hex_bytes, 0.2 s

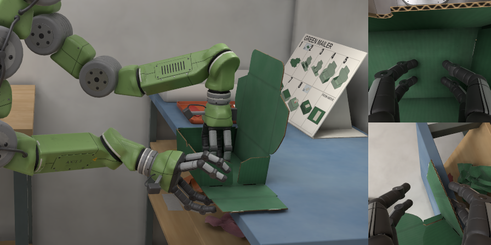R 97 497 1252, 94 24 -23, -18 94 28, 70, tips 18 -43 147, 18 43 147, -18 43 147, -18 -43 147. L 106 513 1501, 1 100 -1, -17 1 99, 44, tips 18 31 147, 18 -30 147, -18 -32 147, -18 31 147. Base. Camera 531, 1 27 96, 100 -5 0

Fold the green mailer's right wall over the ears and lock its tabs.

80071C7BC98F67A88571C8008008008008008008008008008008008008008008008008008008C3800800800800800800800800800800800800800800800
